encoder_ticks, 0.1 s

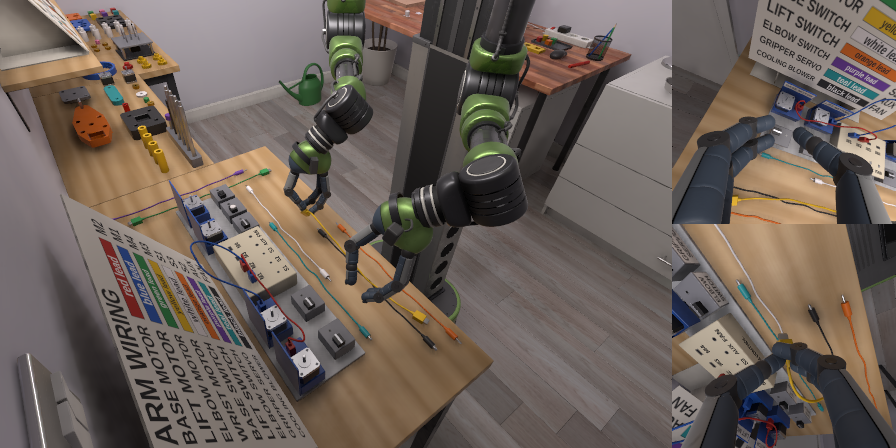R joints -55 -9 99 -47 -73 -91, 375 33 914, 20 10 -97, -91 40 -15, 0, tips 0 -7 142, 12 -3 143, -12 13 147. L joints 39 -13 112 61 -90 62, 464 338 1017, 59 -2 -81, 25 -94 21, 19, tips 0 18 145, 12 -18 146, -12 -17 146. Torso joints 795. Base. Camera 722 606 1502, -43 -57 -70, -81 59 2
1427,1942,3174,1509,1212,1010,0,0,-7,142,12,-3,143,-12,13,147,2491,1906,3323,2737,1030,2751,19,0,18,145,12,-18,146,-12,-17,146,795,0,0,2048

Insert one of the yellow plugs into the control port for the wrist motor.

1476,1937,3166,1465,1292,1188,0,0,12,131,12,-16,136,-12,-9,136,2491,1906,3323,2737,1030,2751,19,0,19,146,12,-18,147,-12,-17,146,795,0,0,2048
